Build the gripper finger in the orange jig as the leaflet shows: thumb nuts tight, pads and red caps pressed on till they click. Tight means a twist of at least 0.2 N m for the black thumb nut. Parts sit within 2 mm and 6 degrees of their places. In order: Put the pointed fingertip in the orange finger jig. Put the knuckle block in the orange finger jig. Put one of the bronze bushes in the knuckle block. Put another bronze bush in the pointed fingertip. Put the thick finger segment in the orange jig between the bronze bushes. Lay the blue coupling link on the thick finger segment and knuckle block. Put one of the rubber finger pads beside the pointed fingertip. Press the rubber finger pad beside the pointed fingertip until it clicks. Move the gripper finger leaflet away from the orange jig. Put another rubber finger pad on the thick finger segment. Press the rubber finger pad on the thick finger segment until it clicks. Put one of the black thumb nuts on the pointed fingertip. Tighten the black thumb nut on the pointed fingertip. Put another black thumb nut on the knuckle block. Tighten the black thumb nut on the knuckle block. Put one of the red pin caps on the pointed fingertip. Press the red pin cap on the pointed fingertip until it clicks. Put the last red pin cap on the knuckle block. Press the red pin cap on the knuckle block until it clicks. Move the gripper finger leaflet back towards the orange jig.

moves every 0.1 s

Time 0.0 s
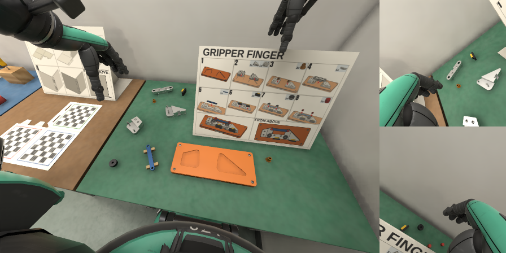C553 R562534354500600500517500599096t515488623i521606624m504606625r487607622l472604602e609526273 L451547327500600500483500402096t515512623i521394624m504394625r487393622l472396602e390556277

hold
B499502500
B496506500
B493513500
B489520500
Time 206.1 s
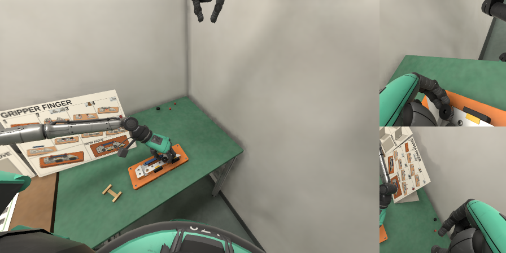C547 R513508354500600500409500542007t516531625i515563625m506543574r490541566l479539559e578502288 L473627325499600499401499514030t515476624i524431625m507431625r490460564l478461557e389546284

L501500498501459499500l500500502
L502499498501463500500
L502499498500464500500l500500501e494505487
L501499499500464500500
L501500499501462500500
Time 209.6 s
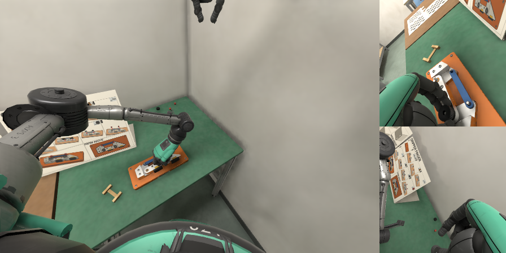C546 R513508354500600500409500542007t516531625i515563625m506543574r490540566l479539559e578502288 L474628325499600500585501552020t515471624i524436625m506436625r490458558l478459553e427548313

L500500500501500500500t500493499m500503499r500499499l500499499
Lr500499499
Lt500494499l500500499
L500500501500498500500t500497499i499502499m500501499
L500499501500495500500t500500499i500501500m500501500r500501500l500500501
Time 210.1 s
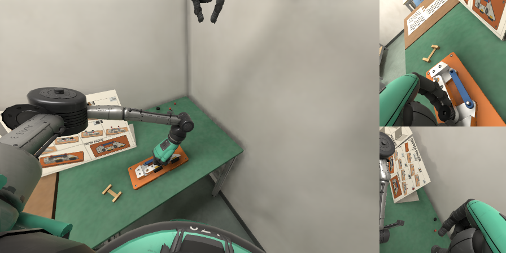C546 R513508354500600500409500542007t516531625i515563625m506543574r490540566l479539559e578502288 L474628325500600500585500553020t515471624i524436626m506436625r490457557l478458551e426548313

L499498501500486500500t500501500i500499500m500499500l500500501
L499498501500473500500t500502500i500498500m500498500
L499499500500459500500t500502500i500497500m500498500
L500499500500449500500t500503500i500497500m500497500e482505492
L499499500500443500500t500502500i500497500r500500501
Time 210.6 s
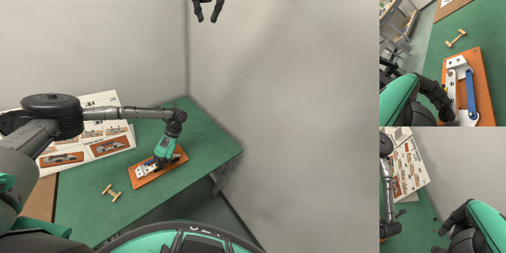C547 R513508354500600500409500542007t516531625i515563625m506543574r490540566l479539559e578502288 L474628325499600500546500589026t515474624i524433626m506433625r490458557l478458552e422550310

L499499501500441499500r500501502l500500501
L499500500500441499500r500501506l501502505e464501480
L499500499500441499500r500501505l501501503
L500500499500441500500i499500500l500501502
L499499499500440500500r500500502l500500502e459494468
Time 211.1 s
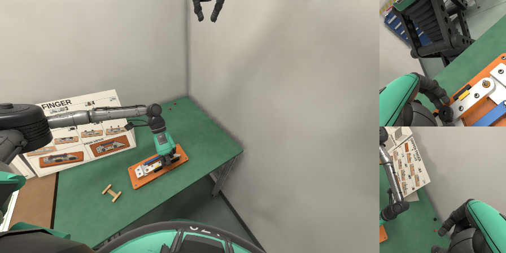C547 R513508354500600500409500542007t516531625i515563625m506543574r490540566l479539559e578502288 L474627325499600500458500591029t515475624i524431626m506431625r490459562l478460556e405551300

L499499499501441499500r500500502
L499499499501441499500r500500502
L500499498501444499500r500500502l500500501
L500499498501450499500
L500500498501456499500e483487478
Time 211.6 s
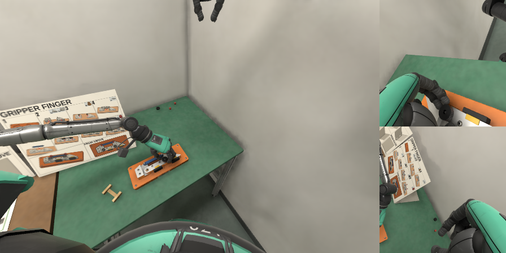C547 R513508354500600500409500542007t516531625i515563625m506543574r490540566l479539559e578502288 L473627325499600499401499513029t515475624i523431626m506431625r490459565l478460558e388546284

L501500499500460499500l501501501
L502499499500462499500
L501500497500464500500e493508484
L501500498501464500500
L500500499501462500500
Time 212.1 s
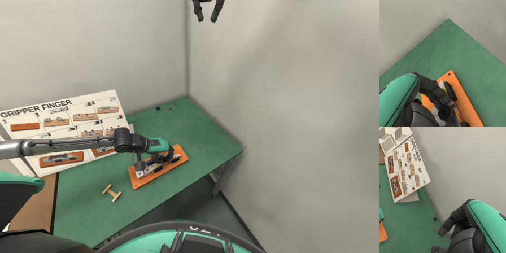C547 R513508354500600500409500542007t516531625i515563625m506543574r490540566l479539559e578502288 L473627324500600499415499448029t515475624i523431626m506431625r490459566l479461559e384546276

L501499500501465500500t500497500i500505500m500504500
L501500500501476500500t500496500m500505500
L501501500501488500500m500504500
L500501500500499500500i500502499m500501499
L500501500500510500500t501492498i499504498m500503498r500500498l500500498
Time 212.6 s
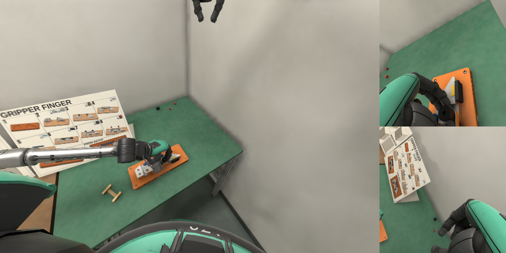C547 R513508354500600500409500542007t516531625i515563625m506543574r490540566l479539559e578502288 L474628325500600500442500418022t515472624i524435626m506435625r490459566l479461559e385549276

L499501499500524500500t502485495i499507497m500506497r500500497
L499501499500534500500t502484495i499508498m500507498l501500497
L500500500500537500500t501484495i499509498m499507498r500500497
L500500501500535500500m499508497r500500497l501499498
L500501501500535500500t500484495i499511497m500509497l500500498
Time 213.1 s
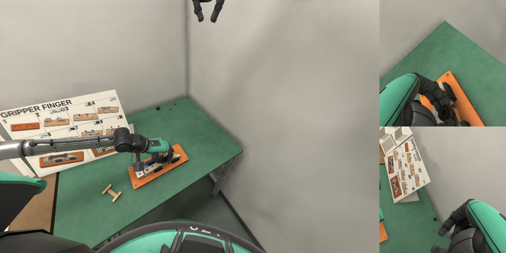C547 R513508354500600500409500542007t516531625i515563625m506543574r490540566l479539559e578502288 L474628325500600500409500457018t516469623i523435625m506436624r490459562l479461556e385546277

L500501501500537500500i499510497m500508497r500500497l500500498
L500501501500540500500t500485496m500507498l500500498e512503519
L500501501499543500500t499486496i499508498m500506498r500499497l500499498
L500501501499550500500t499487496m500505498l500499498
L500501500499556500500t499488496i499507498r499499498
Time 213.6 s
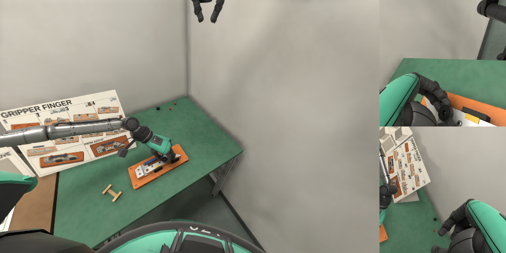C546 R513508354500600500409500542007t516531625i515563625m506543574r490540566l479539559e578502288 L474628325500600500404500527018t516470624i524436625m506437624r491459558l479460552e391548287

L500500500500559500500t499489497i499506499m500504499l500499499e534511535
L500500500500560501500t499490498r499499499
L500501500500560501500l500499499
L501501500500560501500t500491498r500499499e542503531
L501501500500560501500t500493498i499504499m500503499r500499499e541496528
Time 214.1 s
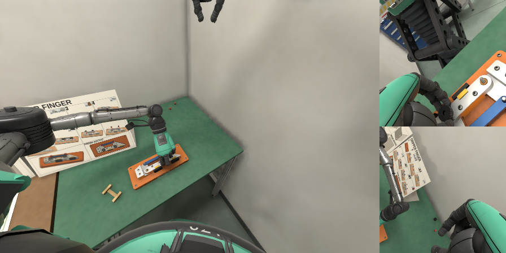C547 R513508354500600500409500542007t516531625i515563625m506543574r490540566l479539559e578502288 L474628325501600500463500593019t515470624i524436625m506436625r490458556l478458551e409552303

L501501500500560502500t499495499i499503499m500501500
L500501500501560502500t499496499r500500501l500500501e535494519
L500501500501558501500t499497499i499502499m500501500
L500501500501553501500r500500502l501501502
L500501500501545501500t499496499
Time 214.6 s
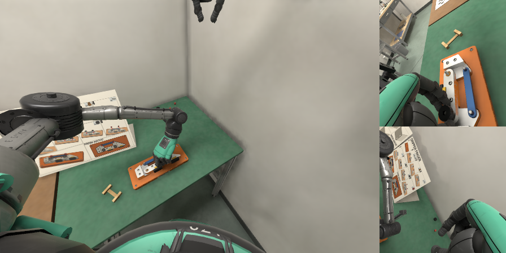C547 R513508354500600500409500542007t516531625i515563625m506543574r490540566l479539559e578502288 L474628325501600500566499575020t515471624i524435625m506436625r490458557l478458552e423549311

L500501500501530502500t499493498i499505499m500502499
L500501501501517501500t499490498i499506499m500504499r500500499l500500499
L500501501500507501500t499490497l500499499
Lr500500498
L500501500t499492498r500499499l500499499
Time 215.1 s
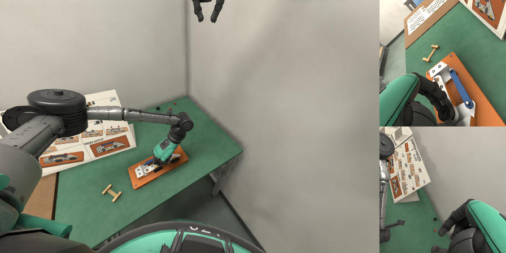C546 R513508354500600500409500542007t516531625i515563625m506543574r490540566l479539559e578502288 L474628325500600499585500552019t515470624i523436625m506436625r490458557l478458552e426549312

Lt499493498i500504498m500503498r500499499
Lt499494499i500504499m500503499
L500500500501499500500t500497499i500502499m500501499
L500499500501495500500t501500500i499500500m500500501r500501500e500497501
L500498501501486500500t500501500i499499500m500499500
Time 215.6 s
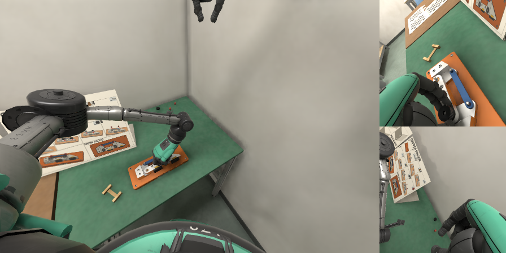C547 R513508354500600500409500542007t516531625i515563625m506543574r490540566l479539559e578502288 L474628325500600500584500555021t515471624i524435625m506435625r490457556l478458551e426548312

L500498501500473500500t500501500i500498500m500498500
L499498500500459500500t500502500i500498500m500498500
L499499500500449500500t500503500i500498500m500498500
L498499500500443500500t500502500i500498500e475504488
L499500501500441500500m500498500r500501502l501502502
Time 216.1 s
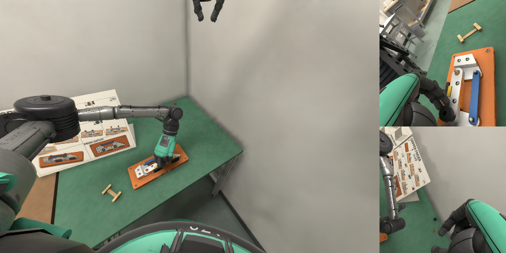C547 R513508354500600500409500542007t516531625i515563625m506543574r490540566l479539559e578502288 L474627325500600500528500596027t515474624i523432625m506432626r490458556l478458551e419551309

L499500500500441500500t500501500r500502506l500501503
L499500500500441500500r500500505l500501504e462499476
L498500500500441499500r500501503l500501503
L499500500500441499500r500500502l501503504
L499500498500440499500r500500502l501502503
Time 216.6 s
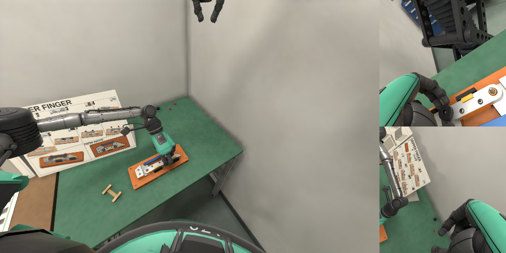C547 R513508354500600500409500542007t516531625i515563625m506543574r490540566l479539559e578502288 L474628326499600499432500573029t515475624i523431625m506431626r490459562l478461556e401550297

L499500498501440500500r500500503l501500503e463487464
L499499498501444500500l500500502
L500499499501451499500r500500502l500500501
L501499499501456499500r500500501l500500501
L501499499501460500500
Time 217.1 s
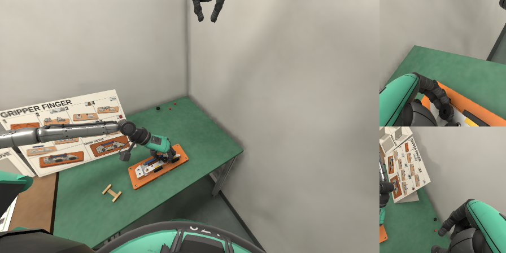C547 R513508354500600500409500542007t516531625i515563625m506543574r490540566l479539559e578502288 L473628325499600499400499490029t515475624i523431625m506431626r490459565l479461559e387545282

L501499497501462499500
L501500498501464499500e494505486
L501500498500464500500
L501500499500463500500
L502500500501465500500t500497500i500504500m500505499
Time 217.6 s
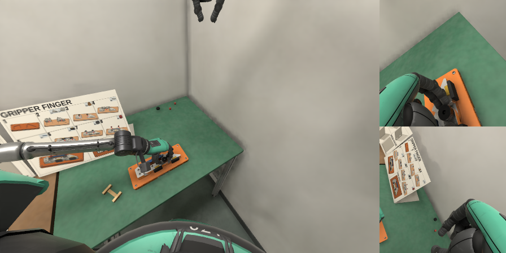C547 R513508354500600500409500542007t516531625i515563625m506543574r490540566l479539559e578502288 L473628324500600499426499432029t515475624i523431625m506431626r490459566l479461560e384547276

L502500500501475500500t500496500
L501500500501488500500i500504500m500504500
L500500501501499500500t501500500i500500499m500501500
L500501500500510500500t501494499i500502499m500503499r500500499l500499499
L499502499499524501500t501487496i499505498m500506497r500500497l501500497
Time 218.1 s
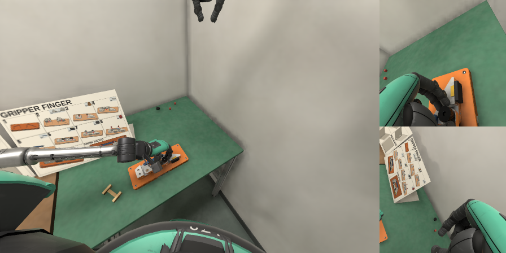C547 R513508354500600500409500542007t516531625i515563625m506543574r490540566l479539559e578502288 L474628325501600500441500419023t515473624i524435625m506435625r490459566l479461560e385549276

L499501499500534501500t501483495i499507498m500507497l501500497
L499501500500537500500t501484495i499509498m500508497r500500497l501499497
L499501501500536499500r500500497l501500497
L499501501500535499500t500484495i499510498m500509497l500500498
L499501501500537500500r500500497l500500498
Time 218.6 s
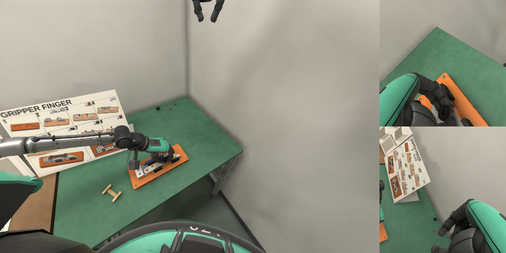C547 R513508354500600500409500542007t516531625i515563625m506543574r490540566l479539559e578502288 L473628325500600500405500469018t517469623i524436625m506436624r490460561l479461555e385546279

L499501501499540500500t499484495l500500498
L500501501499543500500t499486496i498508498m499508498r500499497l500499498
L500501500499549500500t499487496m499507498l500499498e522509528
L501501500500556500500t499488497i499507498m500506498
L501501500500559500500t499490497i499506498m500505498r499499499l500499499
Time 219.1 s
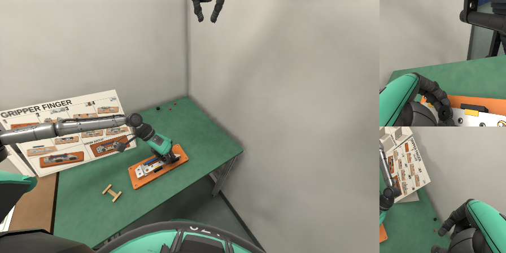C546 R513508354500600500409500542007t516531625i515563625m506543574r490540566l479539559e578502288 L474628325500600500411500546018t516470624i523436625m506436625r491459557l479459552e394550290

L501501500500560501500t498491497m500504498r499499499
L500501500500560501500t498491498i499504499l500499499e541506534
L501501501500560501500m500503499r500499499
L501501501500560501500t499488497i499505499m500504499e541497528
L501501500500560502500i499506498m500505498
